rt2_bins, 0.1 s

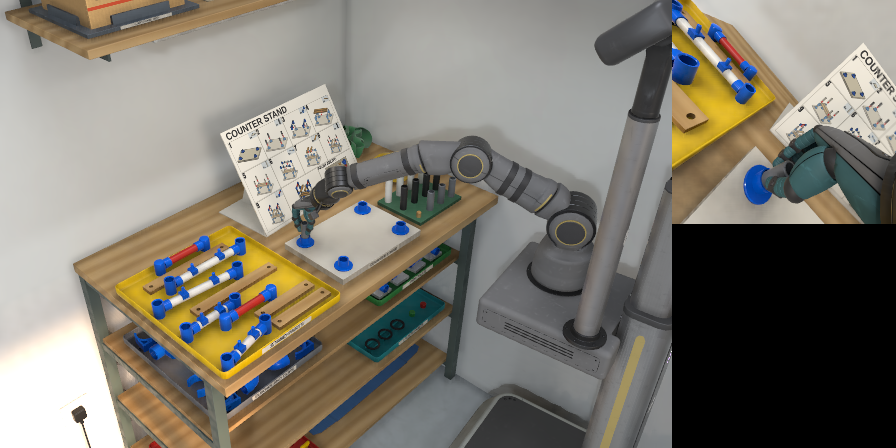R 664 209 67, 4 -2 -100, 99 -11 4, 13, tips 14 25 104, 18 50 105, 4 51 105. Base. Camera -291 1342 1097, 50 -66 -57, -80 -60 0

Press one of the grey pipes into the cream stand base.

0 128 128 128 128 128 128 255 128 128 128 128 128 128 128 128 128 128 128 128
